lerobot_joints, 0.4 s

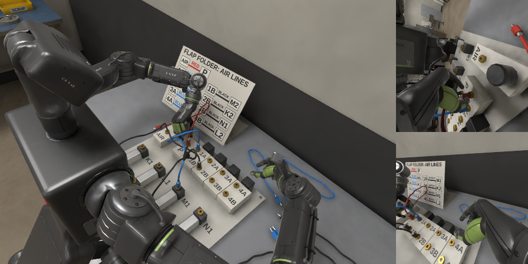R joints 62 74 -66 101 118 -44 11, 478 -248 158, -16 66 -73, 97 24 0, 14, tips 15 27 124, 15 67 125, 6 44 74, -10 40 66, -22 39 60. L joints 83 26 -94 74 -51 95 27, 429 67 82, -6 -52 -86, 99 -15 2, 13, tips 15 -27 124, 15 -67 125, 6 -44 74, -10 -40 70, -21 -39 59. Torso joints 416. Base. Camera -21 -477 826, 48 51 -71, 76 -64 6
{"right_j1.pos": 62.3, "right_j2.pos": 74.1, "right_j3.pos": -66.1, "right_j4.pos": 101.2, "right_j5.pos": 118.2, "right_j6.pos": -44.3, "right_j7.pos": 10.9, "right_grip.pos": 14, "right_thumb_x.pos": 15.1, "right_thumb_y.pos": 26.7, "right_thumb_z.pos": 124.3, "right_index_x.pos": 15.3, "right_index_y.pos": 67.0, "right_index_z.pos": 125.3, "right_middle_x.pos": 6.4, "right_middle_y.pos": 43.6, "right_middle_z.pos": 74.2, "right_ring_x.pos": -10.0, "right_ring_y.pos": 40.3, "right_ring_z.pos": 66.2, "right_little_x.pos": -21.6, "right_little_y.pos": 39.2, "right_little_z.pos": 59.7, "left_j1.pos": 82.6, "left_j2.pos": 26.4, "left_j3.pos": -93.6, "left_j4.pos": 73.6, "left_j5.pos": -50.6, "left_j6.pos": 94.9, "left_j7.pos": 26.6, "left_grip.pos": 14, "left_thumb_x.pos": 15.3, "left_thumb_y.pos": -27.0, "left_thumb_z.pos": 124.3, "left_index_x.pos": 15.1, "left_index_y.pos": -66.8, "left_index_z.pos": 124.9, "left_middle_x.pos": 6.3, "left_middle_y.pos": -43.5, "left_middle_z.pos": 73.8, "left_ring_x.pos": -10.1, "left_ring_y.pos": -39.8, "left_ring_z.pos": 70.1, "left_little_x.pos": -21.4, "left_little_y.pos": -38.6, "left_little_z.pos": 59.3, "t1.pos": 415.7, "forward.pos": 0.0, "left.pos": 0.0, "turn_left.pos": 0.0}

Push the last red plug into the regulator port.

{"right_j1.pos": 62.2, "right_j2.pos": 74.2, "right_j3.pos": -66.1, "right_j4.pos": 101.2, "right_j5.pos": 118.3, "right_j6.pos": -44.3, "right_j7.pos": 10.7, "right_grip.pos": 14, "right_thumb_x.pos": 15.3, "right_thumb_y.pos": 26.4, "right_thumb_z.pos": 124.3, "right_index_x.pos": 15.5, "right_index_y.pos": 66.3, "right_index_z.pos": 125.0, "right_middle_x.pos": 6.4, "right_middle_y.pos": 43.6, "right_middle_z.pos": 74.3, "right_ring_x.pos": -10.0, "right_ring_y.pos": 40.4, "right_ring_z.pos": 66.3, "right_little_x.pos": -21.5, "right_little_y.pos": 39.2, "right_little_z.pos": 59.7, "left_j1.pos": 87.8, "left_j2.pos": 32.8, "left_j3.pos": -91.3, "left_j4.pos": 75.4, "left_j5.pos": -47.8, "left_j6.pos": 102.5, "left_j7.pos": 26.8, "left_grip.pos": 14, "left_thumb_x.pos": 14.8, "left_thumb_y.pos": -26.7, "left_thumb_z.pos": 124.2, "left_index_x.pos": 15.0, "left_index_y.pos": -66.3, "left_index_z.pos": 124.9, "left_middle_x.pos": 6.1, "left_middle_y.pos": -43.7, "left_middle_z.pos": 73.7, "left_ring_x.pos": -10.2, "left_ring_y.pos": -39.9, "left_ring_z.pos": 68.5, "left_little_x.pos": -20.8, "left_little_y.pos": -38.7, "left_little_z.pos": 58.7, "t1.pos": 415.7, "forward.pos": -0.1, "left.pos": 0.0, "turn_left.pos": 0.0}
